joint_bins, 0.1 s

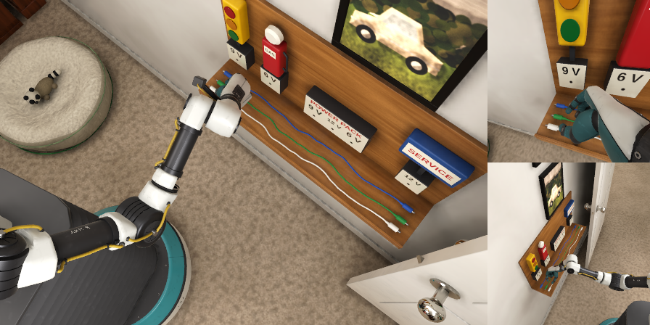R joints 30 16 81 36 -63 26, 637 -263 62, 19 58 -79, 95 -30 0, 12, tips 15 27 125, 15 66 125, 6 43 74, -10 40 66, -21 39 59. Torso joints 349. Base. Camera 177 -639 1105, 25 20 -95, 44 -90 -7

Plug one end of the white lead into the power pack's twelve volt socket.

128 126 127 126 129 128 33 128 128 128 128 128 128 128 128 128 128 128 128 128 128 128 128 128 128 128
